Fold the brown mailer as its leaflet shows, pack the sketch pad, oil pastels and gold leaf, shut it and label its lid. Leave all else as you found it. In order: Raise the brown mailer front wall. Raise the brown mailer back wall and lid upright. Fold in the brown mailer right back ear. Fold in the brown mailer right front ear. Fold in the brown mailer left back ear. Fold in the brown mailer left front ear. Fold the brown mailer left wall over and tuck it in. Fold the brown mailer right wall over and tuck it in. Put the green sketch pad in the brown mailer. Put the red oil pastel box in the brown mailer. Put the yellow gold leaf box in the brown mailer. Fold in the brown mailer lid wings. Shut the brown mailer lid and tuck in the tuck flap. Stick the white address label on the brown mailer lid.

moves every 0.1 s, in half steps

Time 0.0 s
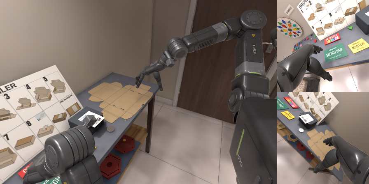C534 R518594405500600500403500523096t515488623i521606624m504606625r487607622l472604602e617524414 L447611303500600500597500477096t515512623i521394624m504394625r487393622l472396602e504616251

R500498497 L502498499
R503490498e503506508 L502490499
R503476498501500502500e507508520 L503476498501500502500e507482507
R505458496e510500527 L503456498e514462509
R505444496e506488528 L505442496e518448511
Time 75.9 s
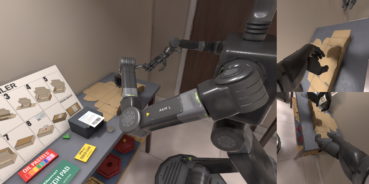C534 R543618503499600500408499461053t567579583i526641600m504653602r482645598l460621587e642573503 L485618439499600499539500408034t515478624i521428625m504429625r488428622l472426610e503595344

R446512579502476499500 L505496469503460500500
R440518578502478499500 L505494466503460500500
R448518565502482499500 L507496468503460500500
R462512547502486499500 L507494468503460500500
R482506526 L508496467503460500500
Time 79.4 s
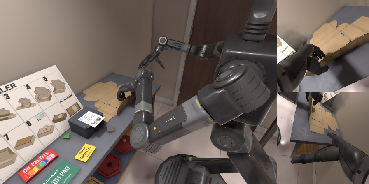C534 R531622519500600500415500447096t587483596i526641600m504653602r482645598l460621587e619581502 L489629427495600503586506450034t515478624i521428625m504429625r488428622l472426610e513608338

Rt487490505
Rt486491505
Rt485492505 Lt500495500i500505500m500504500r500505500l500504500
Rt484494505
Rt484496506 Lt500495500i500505500m500505500r500505500l500504500
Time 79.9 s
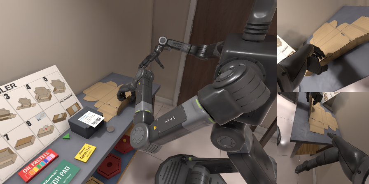C534 R531622519500600500415500447096t565473606i526641600m504653602r482645598l461621588e619581502 L489629427495600503586506450027t515474624i521432625m504432625r488432622l472429610e513608338

Rt482498506 Lt500496500i500505500m500505500r500505500l500506500
Rt480498505 Lt500496500i500505500m500505500r500505500
Rt481497503 Lt500496500i500505500m500505500r500505500l501506499
Rt479499503 Lt500496500i500505500m500505500r500505500l501507499
Rt478501502 Lt499496500i500505500m500505500r500505500
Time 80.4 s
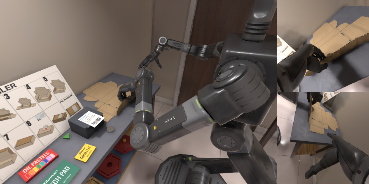C534 R531622519500600500415500447096t534471615i526641600m504653602r482645598l461621588e619581502 L489629427495600503586506450013t516468624i521440626m504439625r488439622l473438609e513608338

Rt482501501 Lt499496500i500506500m500505500r500505500l500504500
Rt490500500 Lt500496500i500506500m500505500r500505500l500504500
Lt500495500i500506500m500505500r500506500l500504500
Lt500495500i500505500m500505500r500505500l500504500
Lt500497500i500502499m500504500l500503500
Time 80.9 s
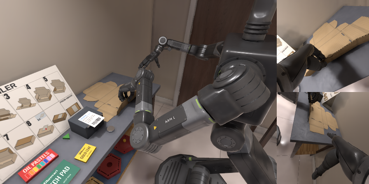C534 R531622519500600500415500447096t516474617i526641600m504653602r482645598l461621588e619581502 L489629427494600503586506450001t515463625i521447626m504447626r487447622l473445609e513608338

Lt501493498i500505498m500501499r500505500l500506500
Lt502486495i500507497m500501498
Lt502481492i499509496m500503497r501504498
Lr501505498
L503496498i499511496m501504499
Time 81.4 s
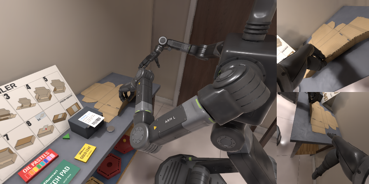C534 R531622519500600500415500447096t516474617i526641600m504653602r482645598l461621588e619581502 L489629427494600503586506450000t515461624i521448625m504448624r487450622l472451609e513608338

L509490499r500503498
L516482501499498498500r501504498
L525470504498498497500r501503499
L534462505498498494500
L537456503497498492500
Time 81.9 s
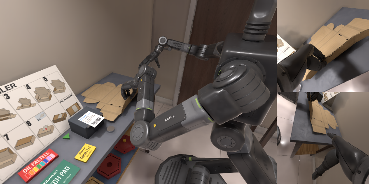C534 R531622519500600500415500447096t516474617i526641600m504653602r482645598l461621588e619581502 L493625428496600502587504451000t516461624i522448626m505449625r488451622l472451609e513608341

L534454503496498491500e485476531
R502496496 L530452500494498492500e473462527
L528452502495498494500e467454526
L530452500495498494500e470456527
L530452500496498491500e470454527
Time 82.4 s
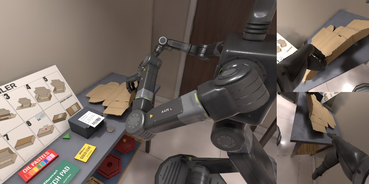C534 R531621519500600500415500447096t516474617i526641600m504653602r482645598l461621587e619581502 L501614429502600499588497452000t516461624i522448626m505449625r488452622l472451609e508600347

L527452500496500491500e472452526
L523452498496500491500e473452524
L520450498496500491500e475450523
L520448498496498491500t500483493i498512495m500502499e475446523
L518446497496498491500e476442522
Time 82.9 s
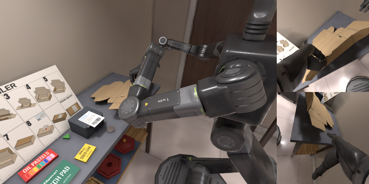C534 R531621519500600500415500447096t516473617i526641600m504653602r482645598l461621587e619581502 L507603429510599495588489453000t516461624i522448626m505449625r488452622l472451609e501589353

L518448497495498494500e476438518
L515458497495500494500e478444514
L512468499496500495500e483454510
L506482498
hold
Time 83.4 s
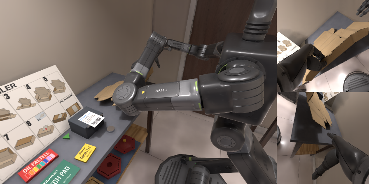C534 R531622519500600500415500447096t516473617i526641600m504653602r482645598l460621587e619581502 L510594429514599492588484454000t516461624i521447626m505449625r488452622l472451609e497577355

hold
hold
R498500501500498500500 L499498498502504499500e496492495
R495506504502496499500 L499498498502508499500
R490510507502494499500 L499498498501512502500e488480487
R487514509503494498500 L499498498501516502500
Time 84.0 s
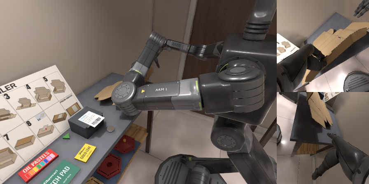C534 R530623520501600500416501445096t516473617i526641600m504653602r482645598l460621587e617581502 L510594429514599492585484451000t516461624i521447626m505449625r488452622l472451609e496575354

R484514512502494499500 L499498498501516502500t499483494i499513495m500501499r500502499e487476485
R483514510503494498500 L500498500502518499500
R485512511503494498500 L499496498501516502500e488476484
R485512511503494498500 L499498498501518502500
R485514511502494499500 L499498498501518502500e491484484
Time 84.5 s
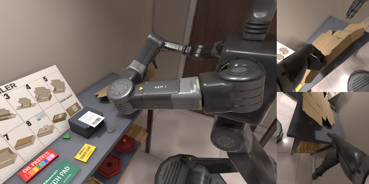C534 R526627523503600502419503441096t516473617i526641600m504653602r482645598l460621587e609581501 L509594430512599491578485439000t516460624i521446626m505448625r487453622l472451609e493571350

R484516509502494496500 L499498498502518499500
R487514507 L498498497502514499500
R491506504502496499500 L500498497502510499500t499484494i499515494
R497502502
hold
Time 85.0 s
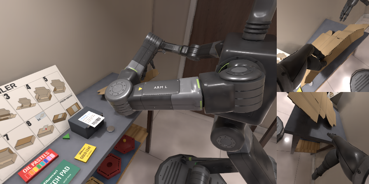C534 R524630525504600503422505438096t516473617i526641600m504653602r482645598l460621587e603581499 L509595430511599490571485432000t516460624i521446626m505448624r487453622l472451609e492570348

hold
hold
R500496497
hold
hold
L499498496
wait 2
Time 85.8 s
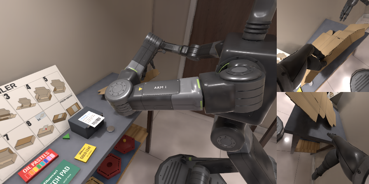C534 R524630525504600503422505438096t516473617i526641600m504653602r482645598l460621587e603581499 L509595429511599490571485432000t516460624i521446626m505448624r487453622l472451609e492570348

hold
R497504492500498500500 L500496497502500499500
R489514485500496503500 L500496497503498498500t498484494m499501500r501502499
R480526475496492505500 L500492497508498494500
R473532470495490506500 L499490498511496492500
R471534467493488507500 L498488497512496489500
